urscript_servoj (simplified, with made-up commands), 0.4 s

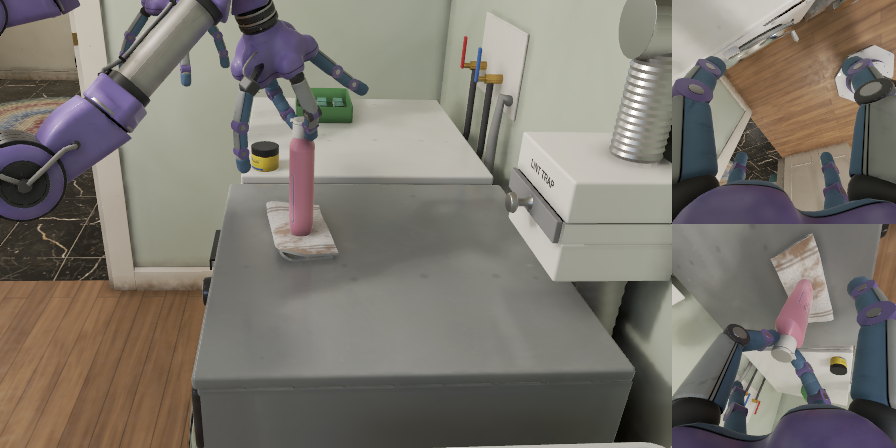R joints 40 9 91 58 -137 -33, 731 -332 197, 40 -4 -92, 10 99 0, 25, tips 0 -22 178, 116 0 177, 0 22 178, -124 0 174. L joints 62 -9 52 56 -154 144, 754 182 195, 0 8 -100, -26 -96 -7, 195, tips 0 110 179, 110 0 179, 0 -110 179, -110 0 179. Camera 151 -1139 529, 56 69 -46, 79 -62 3
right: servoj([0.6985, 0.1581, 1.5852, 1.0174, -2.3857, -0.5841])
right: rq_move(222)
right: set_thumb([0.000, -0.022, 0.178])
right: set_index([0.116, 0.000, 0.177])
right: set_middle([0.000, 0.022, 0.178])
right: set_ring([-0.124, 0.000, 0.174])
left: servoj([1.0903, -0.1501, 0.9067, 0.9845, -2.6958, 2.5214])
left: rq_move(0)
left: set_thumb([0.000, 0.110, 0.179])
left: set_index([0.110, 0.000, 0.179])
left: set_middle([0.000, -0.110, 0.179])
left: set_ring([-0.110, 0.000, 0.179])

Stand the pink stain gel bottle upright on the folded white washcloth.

right: servoj([0.6959, 0.1581, 1.5849, 1.0148, -2.3817, -0.5858])
right: rq_move(219)
right: set_thumb([0.000, -0.024, 0.178])
right: set_middle([0.000, 0.025, 0.178])
right: set_ring([-0.125, 0.000, 0.174])
left: servoj([1.0906, -0.1501, 0.9059, 0.9835, -2.6946, 2.5205])
